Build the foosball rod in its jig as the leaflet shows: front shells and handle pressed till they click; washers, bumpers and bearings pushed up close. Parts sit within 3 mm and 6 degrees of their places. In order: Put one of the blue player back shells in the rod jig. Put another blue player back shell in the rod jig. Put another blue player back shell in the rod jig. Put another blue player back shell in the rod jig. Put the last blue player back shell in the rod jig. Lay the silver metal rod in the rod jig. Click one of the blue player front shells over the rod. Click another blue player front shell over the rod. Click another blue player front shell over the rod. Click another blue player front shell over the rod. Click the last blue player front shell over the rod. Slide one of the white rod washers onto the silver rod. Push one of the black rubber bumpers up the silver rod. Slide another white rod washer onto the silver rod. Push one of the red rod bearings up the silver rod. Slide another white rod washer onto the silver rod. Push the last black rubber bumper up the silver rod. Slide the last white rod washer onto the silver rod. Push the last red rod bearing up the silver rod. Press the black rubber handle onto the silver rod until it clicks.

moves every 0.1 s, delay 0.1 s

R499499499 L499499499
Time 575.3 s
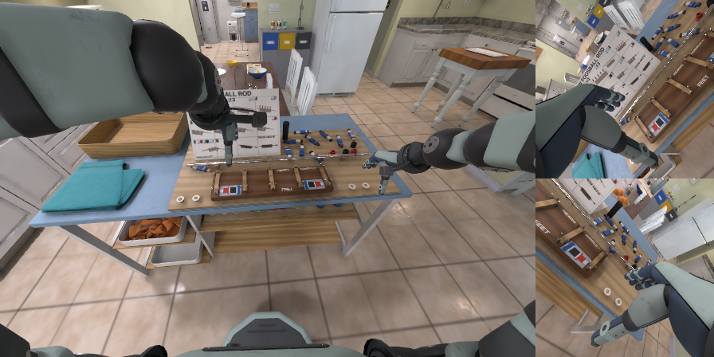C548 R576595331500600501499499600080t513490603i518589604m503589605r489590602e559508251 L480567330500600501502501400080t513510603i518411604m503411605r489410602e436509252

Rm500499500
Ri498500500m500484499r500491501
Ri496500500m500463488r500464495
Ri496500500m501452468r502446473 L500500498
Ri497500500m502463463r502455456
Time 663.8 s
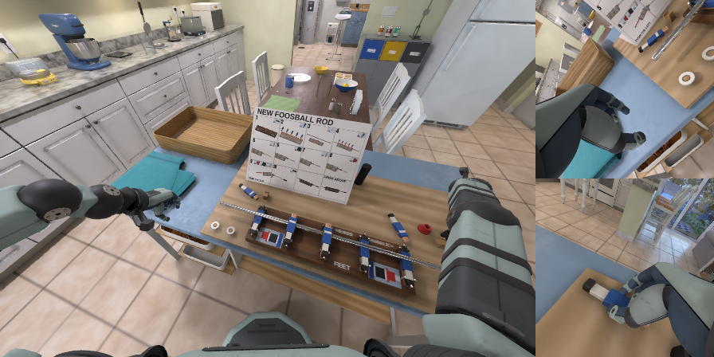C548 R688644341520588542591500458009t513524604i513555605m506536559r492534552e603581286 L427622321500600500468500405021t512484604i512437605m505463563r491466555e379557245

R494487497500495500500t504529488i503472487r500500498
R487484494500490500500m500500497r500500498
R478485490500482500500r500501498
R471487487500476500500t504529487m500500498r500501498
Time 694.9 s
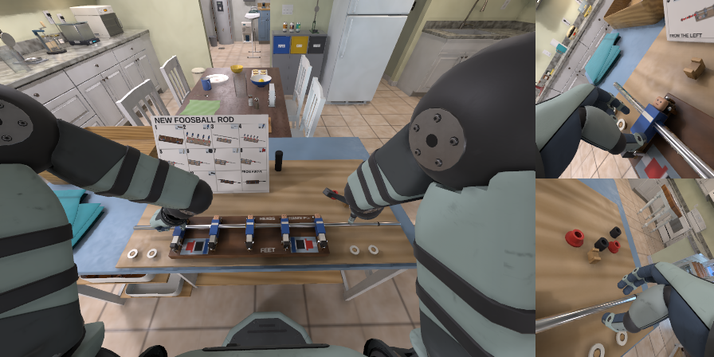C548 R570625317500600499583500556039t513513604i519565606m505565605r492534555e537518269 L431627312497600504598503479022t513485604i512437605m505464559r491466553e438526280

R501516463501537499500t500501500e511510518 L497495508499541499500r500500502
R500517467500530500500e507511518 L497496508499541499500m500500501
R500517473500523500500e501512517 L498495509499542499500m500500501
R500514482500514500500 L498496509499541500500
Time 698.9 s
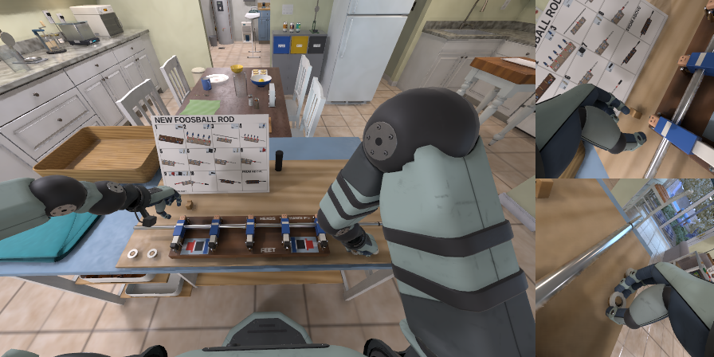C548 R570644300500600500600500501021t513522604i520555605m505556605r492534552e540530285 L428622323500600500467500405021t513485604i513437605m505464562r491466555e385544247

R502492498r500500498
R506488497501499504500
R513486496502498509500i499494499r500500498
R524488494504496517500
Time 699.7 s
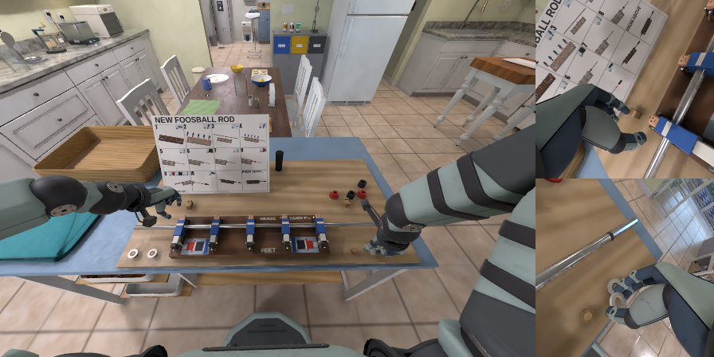C548 R584637298460591507591539512020t513522604i520554606m505556605r492534548e584519263 L428622323500600500467500405021t513485604i513437605m505464562r491466555e384544247

R543502508508491537500e562526468
R545502515509491537500r500501500e548536492
R545502520509491536500e549550499
R540502521508492533500e550562494
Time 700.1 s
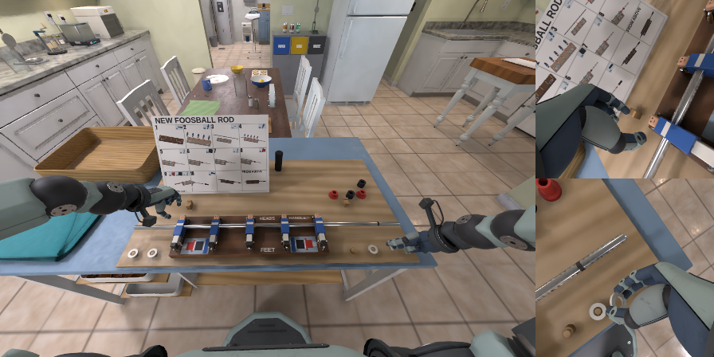C548 R601636303419557508557577529020t513522604i520554606m505556605r492535547e608534255 L427622324500600500467500405021t513485604i513437605m505464562r491466555e384545247

R534502521507493529500e545568488
R529501522506494526500e535573491
R521500518504496520500e522562495
R513499512503498513500
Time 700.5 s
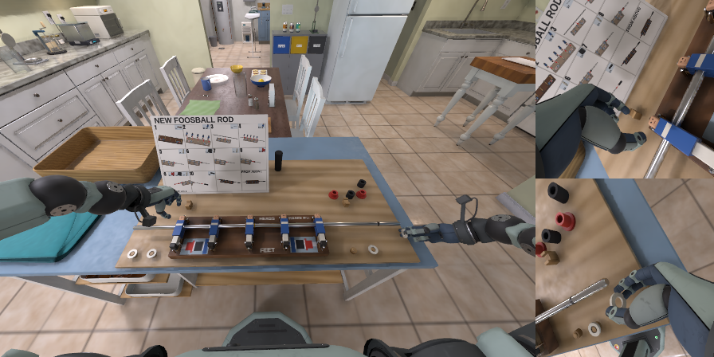C548 R612636311403523502522589541020t513522604i520554606m505556605r492536547e621556252 L427622324500600500467500405021t513485604i513437605m505464562r491466555e384544247

R506498510503499509500
R505499509502499508500
R505499508502499508500
R503499506502499506500
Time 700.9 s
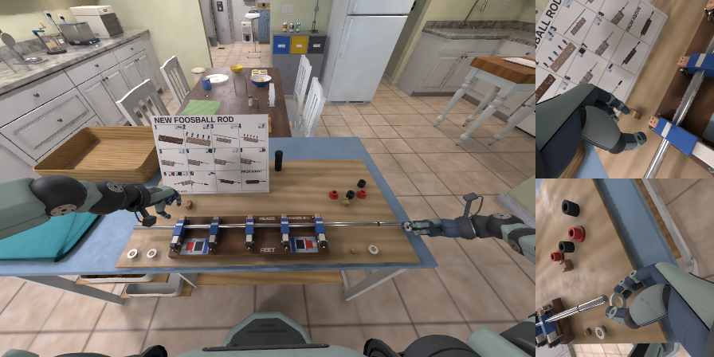C548 R617636317400505499504590544020t513522604i520554606m505556605r492536547e625575252 L427622324500600500467500405021t513485604i513437605m505464562r491466555e384544247

R499499504501500504500
hold
hold
hold
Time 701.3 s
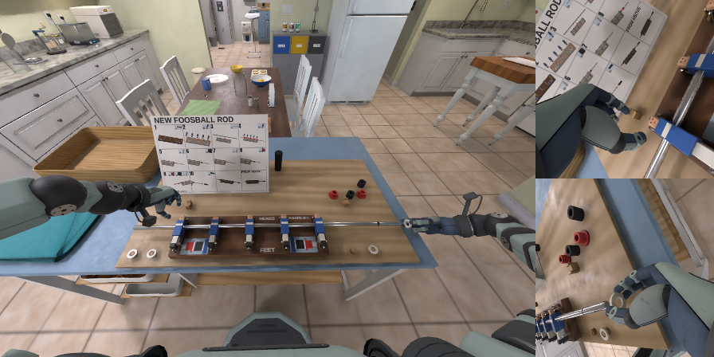C548 R617636318400500499499589545020t513522604i520554606m505556605r492536547e624578253 L427622323500600500467500405021t513485604i513437605m505464562r491466555e384544247

hold
hold
R497498499
hold
hold
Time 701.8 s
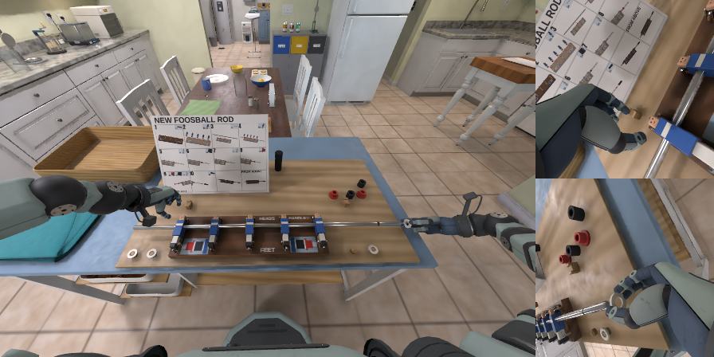C548 R617635318400500499500589545020t513522604i520554606m505556605r492536547e625577253 L427622324500600500467500405021t513485604i513437605m505464562r491466555e384544247

hold
R495499499500499499500
R491500499500498498500
R489499500
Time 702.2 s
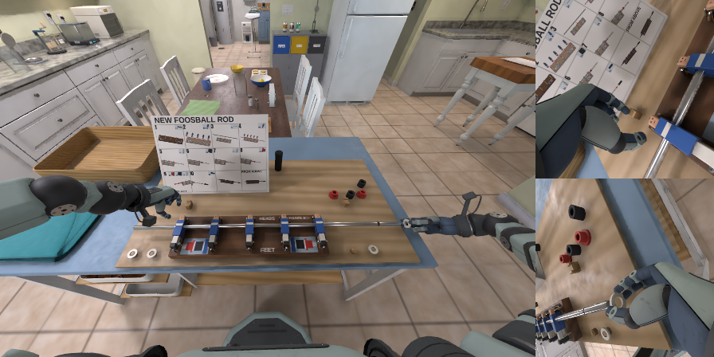C548 R616635318400500499500589545020t513522604i520554606m505556605r492536547e624577253 L427622324500600500467500405021t513485604i513437605m505464562r491466555e384544247

R489499499500499498500
R490499499t500511497m501494498
R492499498
R494499498
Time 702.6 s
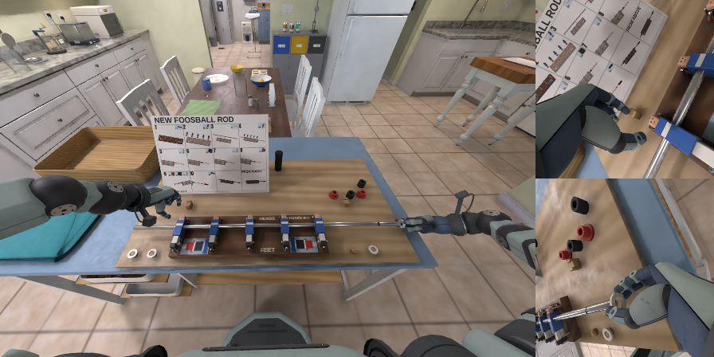C548 R612636318400503497501589545020t513522604i520554606m505556605r492536547e624573253 L427622324500600500467500405021t513485604i513437605m505464562r491466555e384544247

R496499499
R497500500
hold
R498499499
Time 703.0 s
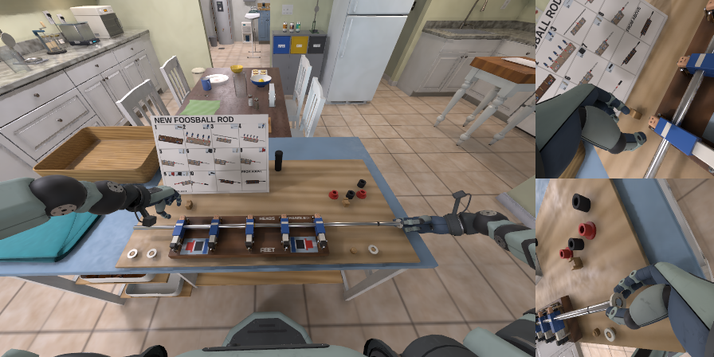C548 R610636319400503497501589545020t513521604i520553606m506556605r492536547e624573253 L427622324500600500467500405021t513485604i513437605m505464562r491466555e384544247

R498498499
R498498498t500510498i499496499m500495498
R498498497t500508499i499497499
Rt500508498m500496498
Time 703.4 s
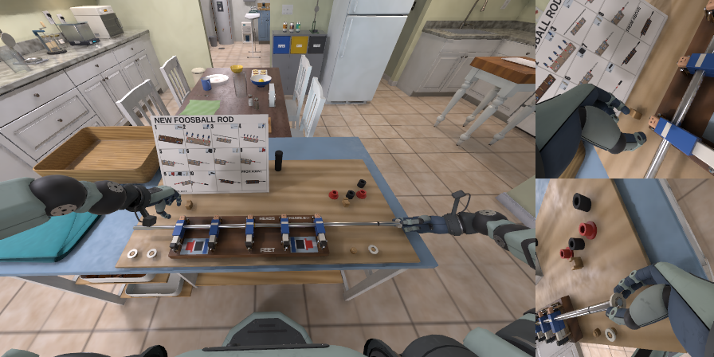C548 R610636318400503497501589545020t512521604i520553606m506556605r492536547e624572253 L427622324500600500467500405021t513485604i513437605m505464562r491466555e384544247

R498500498
R498500499t501509498
R498499499
hold
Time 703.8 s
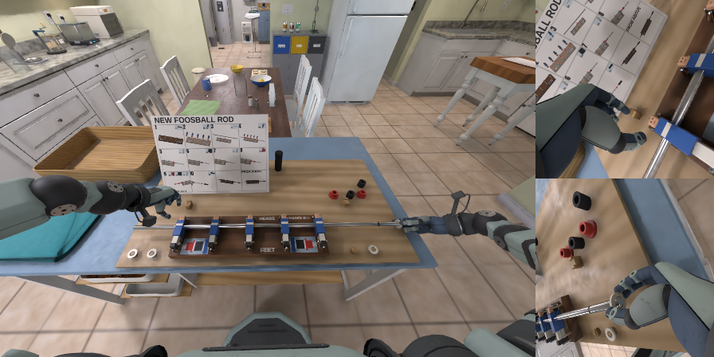C548 R610636318400503497501589545021t512521604i520554605m506556605r492536547e624572253 L427622323500600500467500405021t513485604i513437605m505464562r491466555e384544247

hold
R499499499
hold
R498499499
R496499499
R493499499
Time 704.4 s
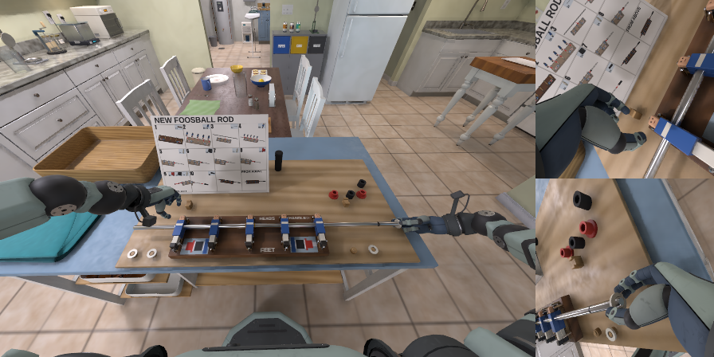C548 R609636318400503497501589545021t512521604i520554605m506556605r492536547e624572253 L427622324500600500467500405021t513485604i513437605m505464562r491466555e384544247

R492499499
R493499499t501507498m500497499
Rt500502500i500499500m500499500
Rt500499500i500501500m500501500
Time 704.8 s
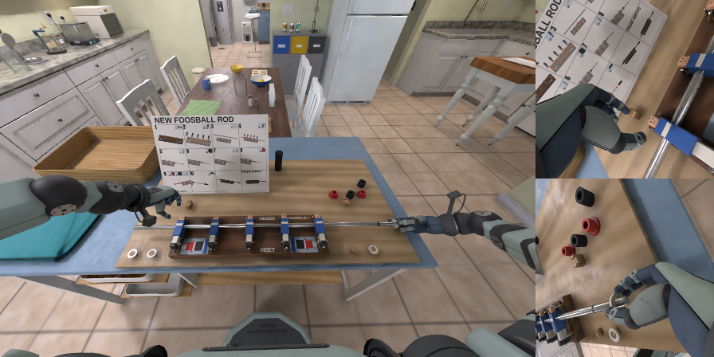C548 R607636318400503497501589545021t513521604i520554606m506556605r492536547e624570253 L427622324500600500467500405021t513485604i513437605m505464562r491466555e384544247

R501499499
Ri500501500m500501500
R503498498t500499500i500501500m500501500
R507497498t500497500i500503500m500503500
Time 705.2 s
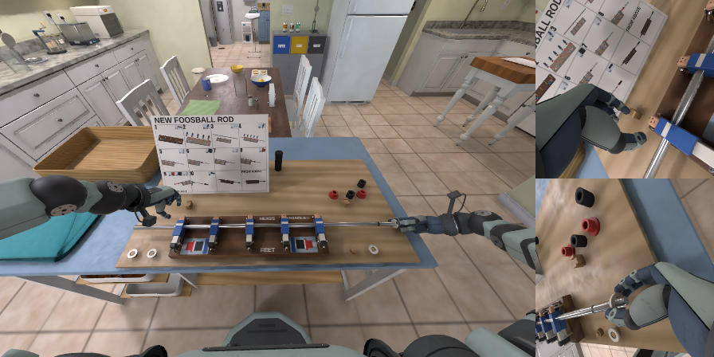C548 R607636318400503497501589545024t512519605i520555606m506557605r492536547e624571253 L427622324500600500467500405021t513485604i513437605m505464562r491466555e384544247

R512494499t500493500i500509500m500507500r500499502
R515490499t500494500i500509500r500499504
R514484499t500497500r500498505
R512478500r500499505
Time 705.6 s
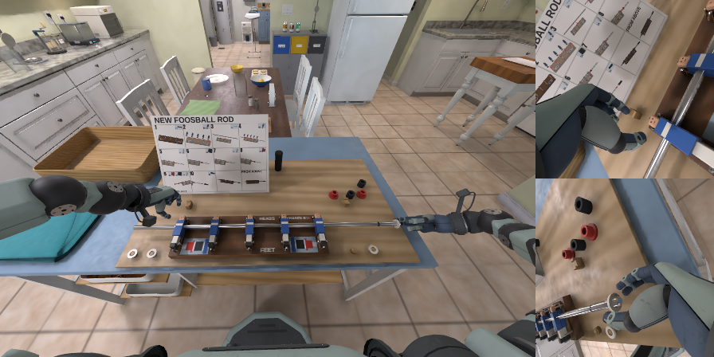C548 R613632318400503497501589545038t512514605i520564606m506564605r492534551e624571252 L427622323500600500467500405021t513485604i513437605m505464562r491466555e384544247

R507479499r500499504
R502482499r500500503
R499489499
hold
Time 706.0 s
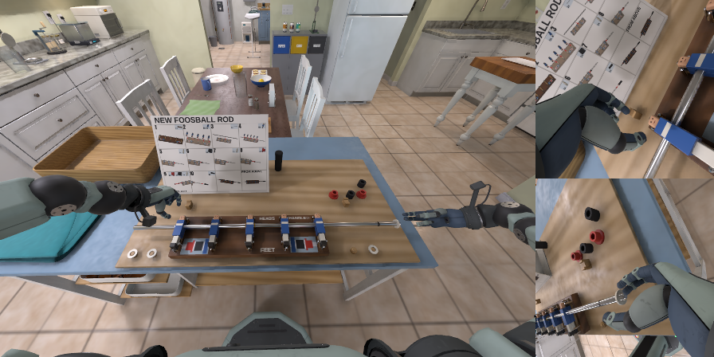C548 R615625319400503497501589545038t512514605i520565606m506565605r492534555e624569251 L427622324500600500467500405021t513485604i513437605m505464562r491466555e384544247

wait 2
Ri500501500
Rt500494501i498507501m499492497
Rt500486501i496516501m498479483
Rt501479499i495518499m499473466
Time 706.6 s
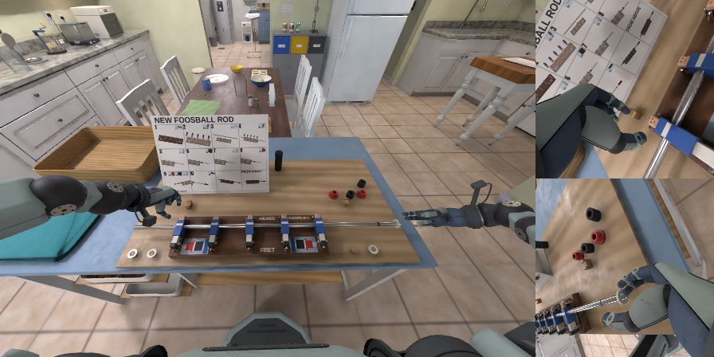C548 R615625319400503497501589545043t512508605i518572607m505556601r492534555e624568251 L427622324500600500467500405021t513485604i513437605m505464562r491466555e384544247

Rt501481498i495517497m500482466
Ri496509497m501492476
Rm501498488
hold
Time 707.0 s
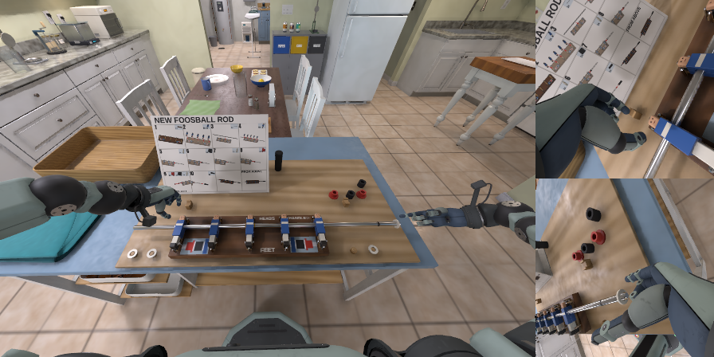C548 R615625319400503497501589545060t513490603i513588604m505537566r492534555e624568251 L427622324500600500467500405021t513485604i513437605m505464562r491466555e384544247

Rm500500497
R498499501500502498500t500503501i500496501
R497500506500504494500t500506501i500493501
R493500514499508488500t500509499i500490497
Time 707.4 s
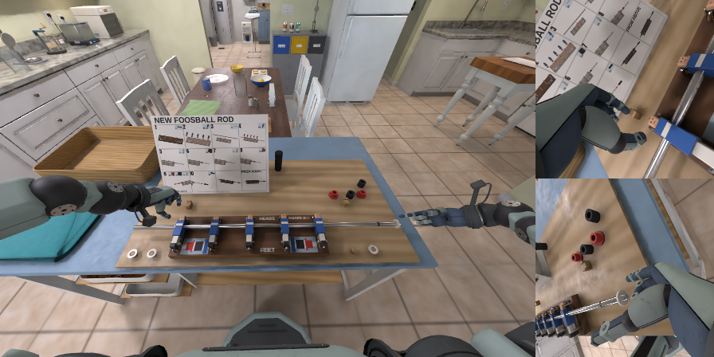C548 R615625319400505499504589545058t513491604i513587605m505537563r492534555e624568251 L427622324500600500467500405021t513485604i513437605m505464562r491466555e384544247

R490500523498513480500t500510494i500490492
R488500531497517473500t500511489i500490489
R486502536497521468500t500511487i500491489
R485503538497523466500t500511491i500491493
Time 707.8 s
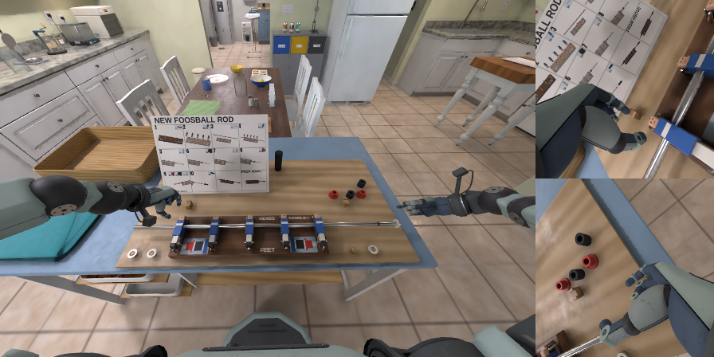C548 R611627334412541522546581535035t514506595i513571594m505537563r492534555e615547258 L427622324500600500467500405021t513485604i513437605m505464562r491466555e384544247

R485503538497523466500t499505495i500496497
R484503540496523465500t499503498i500497499
R483504541496522465500t500502500i500499500
R482505542497522466500t500504499i500497499m500500499r500500499
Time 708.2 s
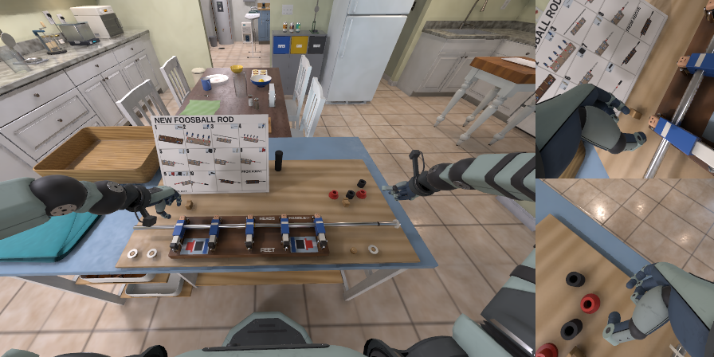C548 R607630351453578542587548509026t513512590i513566591m505537563r492534555e591534277 L427622324500600500467500405021t513485604i513437605m505464562r491466555e384544247

R482507541498522467500t500502500i500499500r500500501
R483509537498520470500t500501500i500498500r499500500
R486512529498516477500i500500501r500500501
R491513519499511484500m500500501
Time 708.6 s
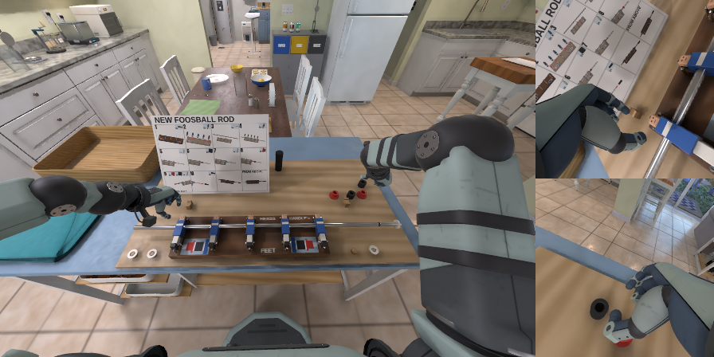C548 R603633365497589545598511484023t513514590i513564591m505537562r491534555e568542293 L428622323500600500467500405021t513485604i513437605m505464562r491466555e385544246

R496511508500506492500
R499507502
R501503500500501499500
R500501499
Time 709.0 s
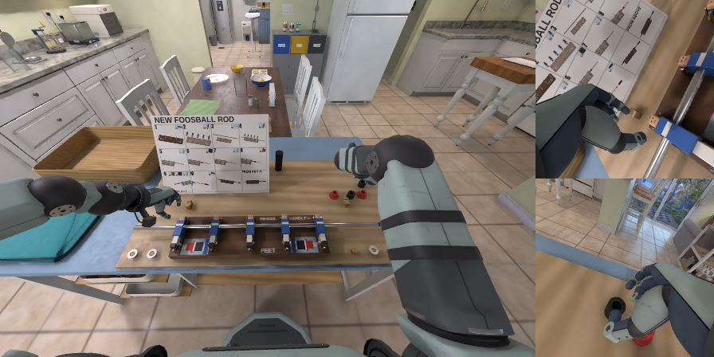C548 R601637369511589544597500476023t513514590i513564592m505537563r492534556e556555301 L427622323500600500467500405021t513485604i513437605m505464562r491466555e384544246

hold
hold
R501499499
hold
R503499499
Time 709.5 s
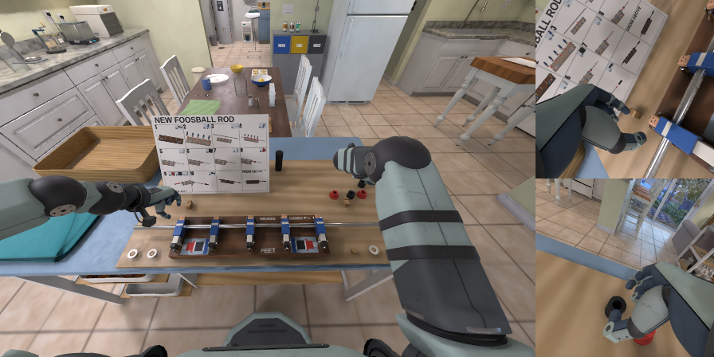C548 R601637369511589544597500476023t513514590i513564592m505537563r492534556e556555301 L427622323500600500467500405021t513485604i513437605m505464562r491466555e385544246

R504499499
hold
hold
R500500499
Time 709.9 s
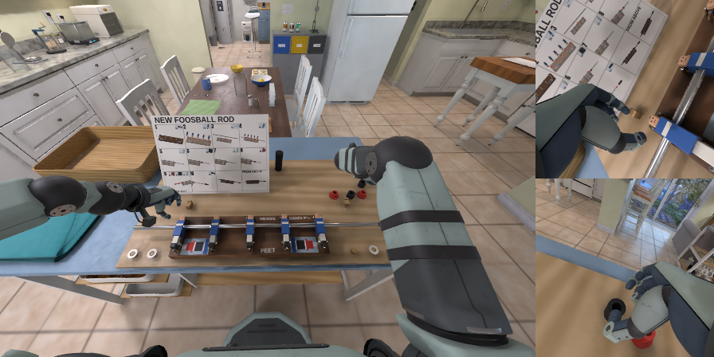C548 R601637369511589544597500476023t513514590i513564592m505537563r492534556e556555301 L427622323500600500467500405021t513485604i513437605m505464562r491466555e385544246

R500503499
R500507499
R501513499
R501517499t500501500i500498500
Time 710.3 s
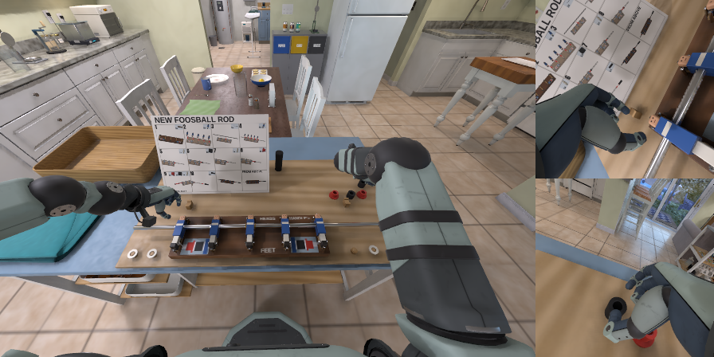C548 R601639370511589544597500476023t513514590i513564592m505537563r492534556e556557302 L427622323500600500467500405021t513485604i513437605m505464562r491466555e385544246

R501514499t501505500i501495500
R500509499t501508500i501491500
R500504499t501511500i501490500
R500503499t501508500i500495500
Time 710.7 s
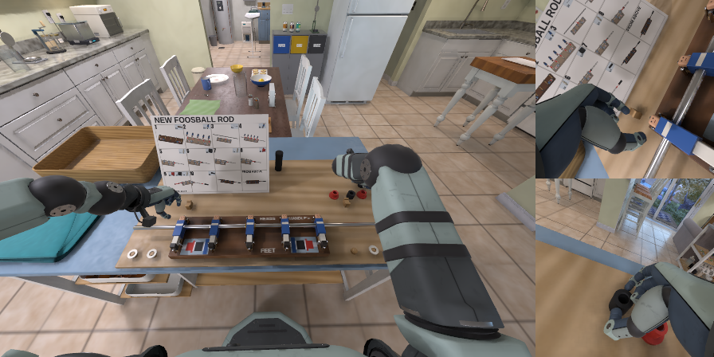C548 R601644370511589544597500476018t513518591i514560592m505537562r492534556e556560302 L427622323500600500467500405021t513485604i513437605m505464562r491466555e385544246

Rt500496499i500499499
Rt500498499i501496498m500500499r500500499
Rt500502498i502492497m500500497r500500497
Rt500506498i501492496
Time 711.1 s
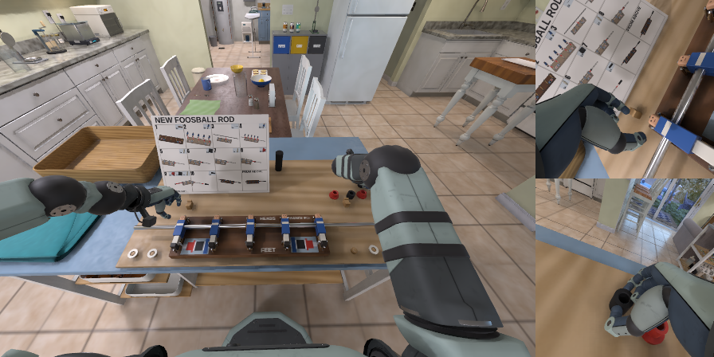C548 R602644370511589544597500476015t514519591i514556592m505537562r492534556e557561303 L428622323500600500467500405021t513485604i513437605m505464562r491466555e385544247

Ri501493497m500500497
R500497498t500507498i501491497r500500498
R501493497500500501500m500500497r500500498
R505487492500501506500t500505498i501491497r500500498
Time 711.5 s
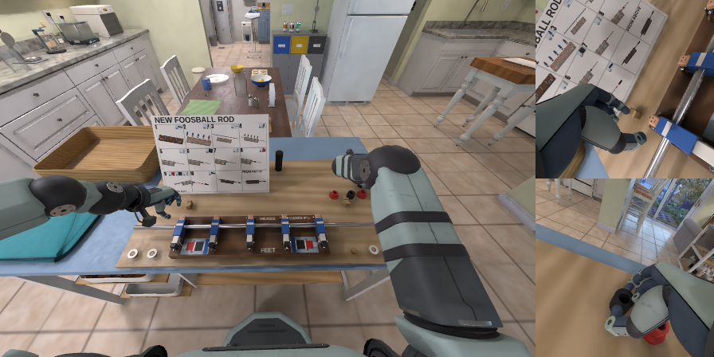C548 R601644370511589544597500476013t514520591i514555592m505537558r492534552e557559302 L427622323500600500467500405021t513485604i513437605m505464562r491466555e385544246

R509484484499502513500t500503499i501494498m500500498r500500498
R515485472497503523500t500502499m500500498r500500498
R520490462495504533500t500503498i501493497m500500498r500500498
R522495455495504540500t500504498i501492497m500500498r500501498
